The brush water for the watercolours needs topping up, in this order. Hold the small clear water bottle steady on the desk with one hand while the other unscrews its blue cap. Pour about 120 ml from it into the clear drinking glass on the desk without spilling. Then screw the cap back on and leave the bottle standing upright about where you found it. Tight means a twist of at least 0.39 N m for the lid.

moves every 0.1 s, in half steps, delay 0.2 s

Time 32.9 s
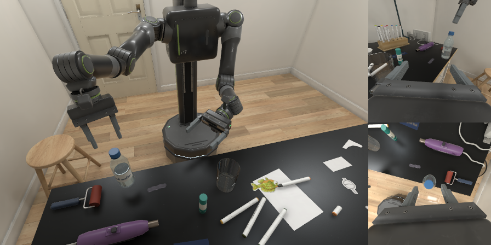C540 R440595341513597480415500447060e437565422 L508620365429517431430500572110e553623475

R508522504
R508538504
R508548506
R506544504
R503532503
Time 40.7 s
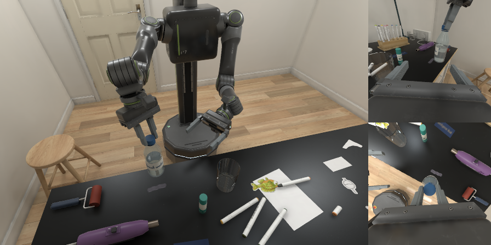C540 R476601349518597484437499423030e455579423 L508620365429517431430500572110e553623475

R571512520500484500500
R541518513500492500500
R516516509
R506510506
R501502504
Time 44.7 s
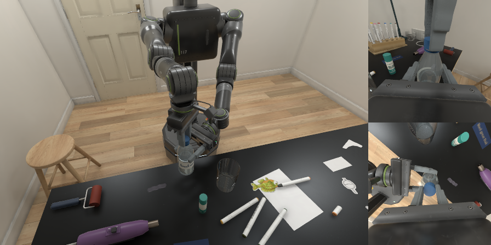C540 R496609352500600500451500413030e475563423 L493624349430517431430500571058e549600458

R500498511500428500500
R500498511500406500500
R500498511500396500500
R500498511500394500500
R499498509498394501500
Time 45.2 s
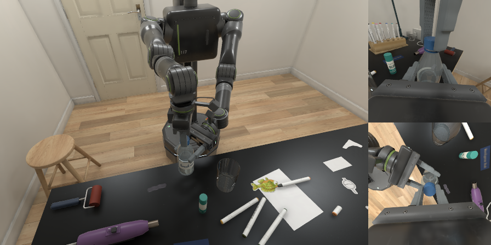C540 R497609353500600500507500400030e475563423 L493624349430517430429500571058e549599458

R499498509498394501500
R499498509498396501500
R501498508498396501500
R501498508500394500500
R500498506500394500500
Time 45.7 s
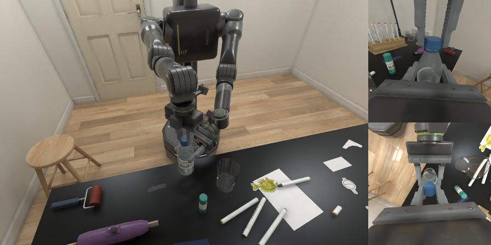C540 R496608353500600500588500452030e475564423 L493624349430517431430500571058e549599458

R501498508498396501500
R501498508497396499500
R501498508497396499500
R500498506497394499500
R501496508500394500500
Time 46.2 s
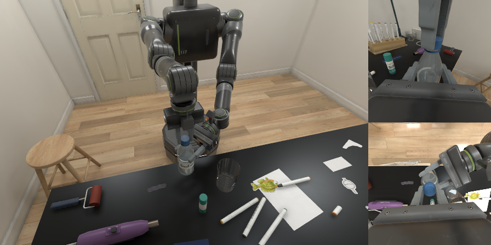C540 R496608353500600500588500547030e475563423 L493624349430517431430499571058e549599458

R503496508500396500500
R503496508497396499500
R501496508497394499500
R501496508499394498500
R501496508499396498500
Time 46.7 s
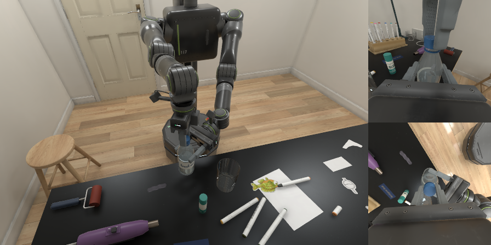C540 R496608353500600500508500600030e476563423 L493624349430517431430500571058e549600458

R501496510499394498500
R501496510500394500500
R501496510500396500500
R501496510499394498500
R500494511499400498500
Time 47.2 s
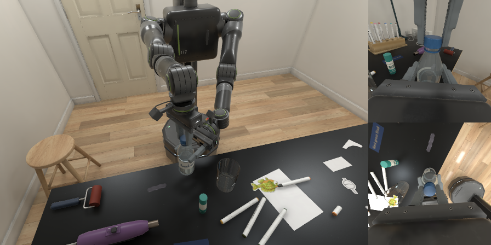C540 R496608352500600500420500561030e476561423 L493624349430517431430500571058e549599458

R500486511500434500500
R500476511500470500500
R500474511500490500500
R498482511
hold
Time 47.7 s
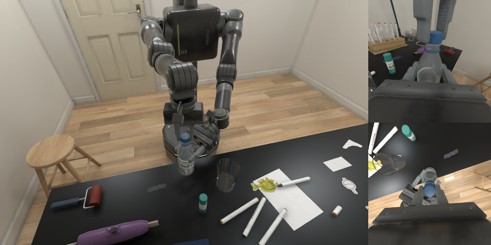C540 R497604352500600500400500503030e476559423 L493624350430517431430500571058e549599458

R499496509
hold
hold
hold
hold
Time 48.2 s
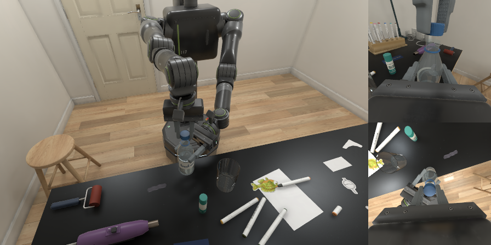C540 R497603352500600500400500503030e476556423 L493624350430517431430500571058e549599458

hold
R496484508497500499500
R492466501492502496500 L503494508
R484450484485504493500 L503490508
R477442472479504488500 L501482508
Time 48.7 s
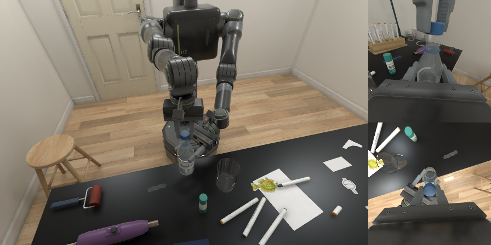C540 R496600352501600499400501503030e475558423 L493624349430517431430500571058e549599458

R481444475481504490500 L501466508
R486462486489502493500 L503456509
R497480497 L505458509
R500494506497500499500 L503468509
L501480508
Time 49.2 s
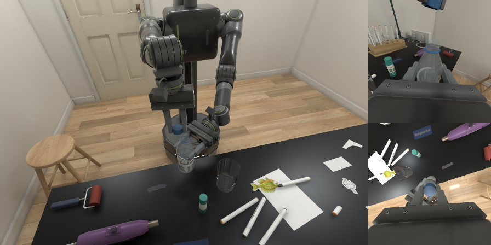C540 R492588344508599485401509505030e470554422 L493618349430518431430500571058e549602459

R498500507
hold
hold
hold
hold
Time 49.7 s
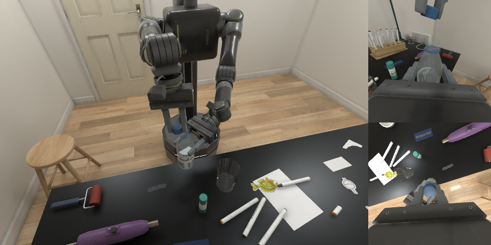C540 R492588344509598485401510505030e470555422 L493615350430517431430500571058e549602460

L503496508
L503494509
L503494509
hold
hold
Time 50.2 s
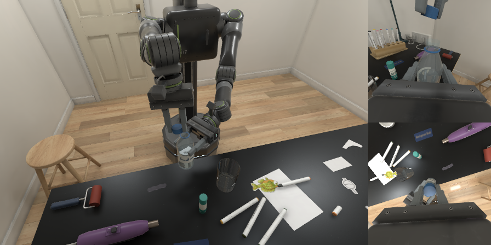C540 R492588344509598485401510505030e470555422 L494615350430517431430500571058e549603460

L511494507499498496500
L522494509500498494500
L540496511500496487500
L557498512500492481500
L572498513500488470500
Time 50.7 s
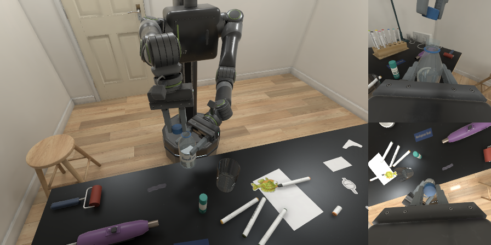C540 R492588344509598485401510505030e470555422 L497615351431520430429502571058e550606462

L582498511499486462500
L586498510500486458500
L583498507500484458500
L580492499496484457500
L575486491495486455500
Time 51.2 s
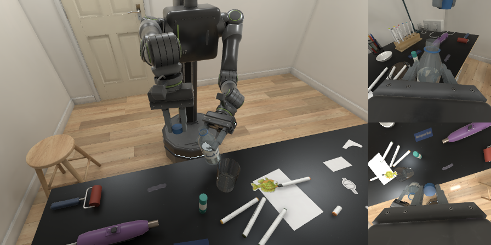C540 R492588344509598485401510505030e470555422 L518615352450540423426527562058e554613466

L571480479495486455500
L567474472493486456500
L564472465490488455500
L562476459490488455500
L558498454490490455500
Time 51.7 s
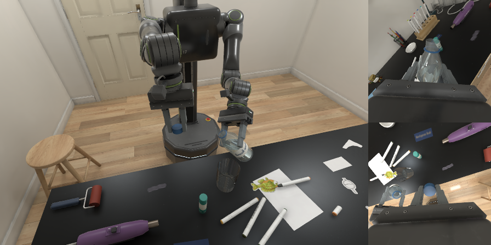C540 R492588344509598485401510505030e470555422 L537611347481550415436559549058e557608461

L553520452491492457500
L540530463492494467500
L527528476494496477500
L514520486495498487500
L507510495497500492500
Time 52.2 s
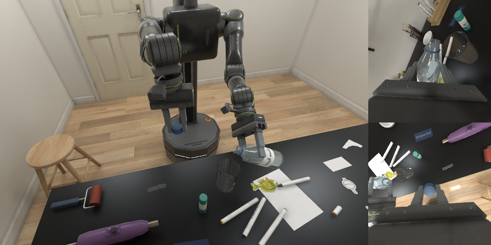C540 R492588344509598485401510505030e470555422 L551615334505545411459582539058e559598456

L503504503
hold
hold
hold
L501496504
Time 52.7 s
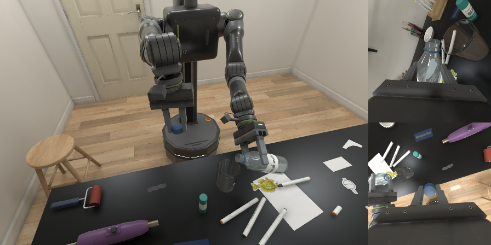C540 R492588344509598485401510505030e470555422 L552618332508544410462585538058e559596455

hold
L501496504499500498500
hold
hold
hold
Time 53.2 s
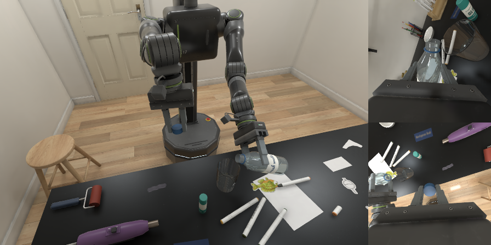C540 R492588344509598485401510505030e470555422 L552618332508544410463585538058e559595454

L503492508500500489500
L503490508502500480500
L503488508502500476500
L503488508502498476500
L505488507502500476500
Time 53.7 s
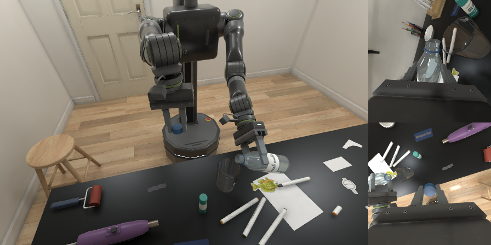C540 R492588344509598485401510505030e470555422 L552617332512543411471588539058e557595454

L502488506502500476500
L502486506502500476500
L501484508501500478500
L501486508501500485500
L503490508499500492500
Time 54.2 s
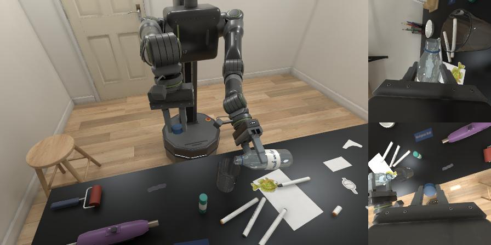C540 R492588344509598485401510505030e470555422 L553615332522541412491591540058e554592453

L503492508501500496500
L503496508501500496500
L502494506
L503494508499500498500
L503492508499500496500
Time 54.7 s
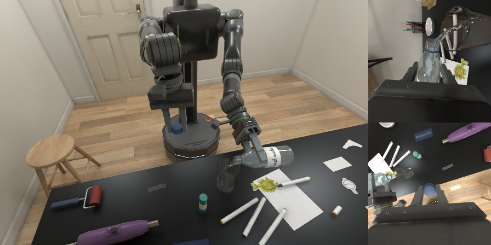C540 R492588344509598485401510505030e470555422 L552613332525540412498591541058e553591453

L501494508501500496500
hold
L503494508499500498500
L503494508499500496500
L503492508501500496500
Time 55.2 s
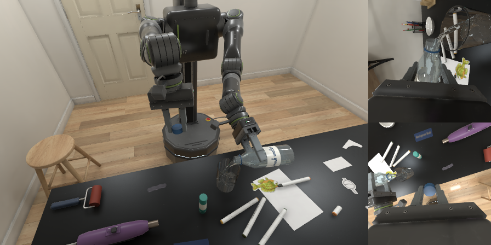C540 R492588344509598485401510505030e470555422 L552613332526540412500591541058e553590453

L501492508501500496500
hold
L503494508499500496500
L503494508
L501494508501500497500
